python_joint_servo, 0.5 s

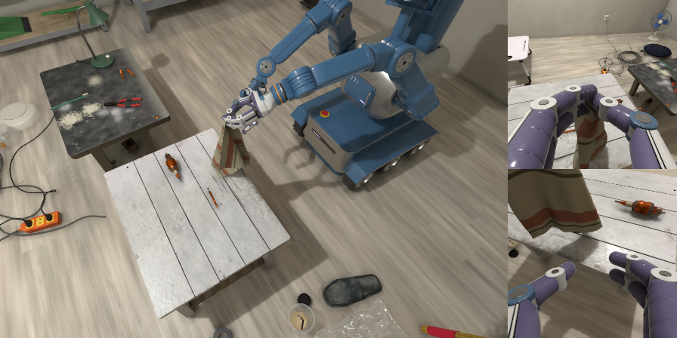R joints 149 -14 87 64 -23 26, 721 -66 472, 68 30 -67, 41 -91 0, 40, tips 0 -29 145, 12 28 147, -12 28 147. L joints 145 -13 58 41 -20 56, 812 44 661, 88 -28 -38, -31 -95 0, 0, tips 0 5 144, 12 -3 145, -12 -7 146. Torso joints 53. Camera 1062 589 1266, -30 -48 -83, -85 52 1
right.servo_j([2.595, -0.242, 1.522, 1.110, -0.394, 0.457])
right.gripper.move(0.040)
right.move_thumb(0.000, -0.029, 0.145)
right.move_index(0.012, 0.028, 0.147)
right.move_middle(-0.012, 0.028, 0.147)
left.servo_j([2.528, -0.223, 1.015, 0.718, -0.356, 0.984])
left.gripper.move(0.000)
left.move_thumb(0.000, 0.005, 0.144)
left.move_index(0.012, -0.003, 0.145)
left.move_middle(-0.012, -0.007, 0.146)
torso.move(0.053)

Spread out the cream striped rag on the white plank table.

right.servo_j([2.533, -0.255, 1.437, 1.201, -0.621, 0.645])
left.move_thumb(0.000, -0.005, 0.139)
left.move_index(0.012, 0.002, 0.142)
left.move_middle(-0.012, 0.002, 0.142)
